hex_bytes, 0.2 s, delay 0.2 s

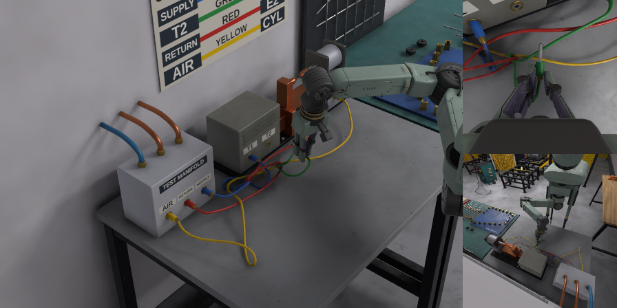R 157 1168 1560, -11 98 18, 86 0 51, 15. Base. Camera 2048, -2 60 80, 100 4 0

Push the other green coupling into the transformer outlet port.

8BD7EE86383E80673EFFF800800800
